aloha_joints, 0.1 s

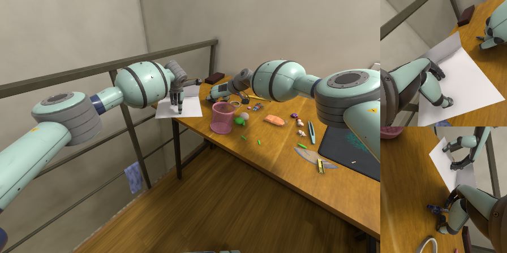R joints 97 20 -122 44 -30 32 86, 802 -170 740, 56 -12 -82, 20 98 0, 14, tips 17 26 106, 17 67 107, 6 43 74, -10 40 66. L joints 88 6 -85 53 53 -71 59, 741 22 755, 0 0 -100, -99 -13 -1, 60, tips 15 -9 124, 21 -84 125, 4 -85 125, -12 -85 122. Torso joints 166. Camera 130 -4 1124, 78 -3 -62, -4 -100 0
[1.528, 0.097, -1.476, 0.922, 0.925, -1.244, 1.028, 0.63, 0.015, -0.009, 0.124, 0.021, -0.084, 0.125, 0.004, -0.085, 0.125, -0.012, -0.085, 0.122, 1.702, 0.354, -2.135, 0.775, -0.526, 0.558, 1.504, 0.15, 0.017, 0.026, 0.106, 0.017, 0.067, 0.107, 0.006, 0.043, 0.074, -0.010, 0.040, 0.066, 0.166]

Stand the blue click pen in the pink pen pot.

[1.528, 0.098, -1.475, 0.921, 0.925, -1.245, 1.027, 0.62, 0.015, -0.009, 0.124, 0.021, -0.084, 0.125, 0.004, -0.084, 0.126, -0.012, -0.085, 0.122, 1.701, 0.350, -2.134, 0.765, -0.527, 0.568, 1.504, 0.15, 0.018, 0.026, 0.106, 0.017, 0.068, 0.108, 0.006, 0.044, 0.075, -0.010, 0.040, 0.067, 0.166]
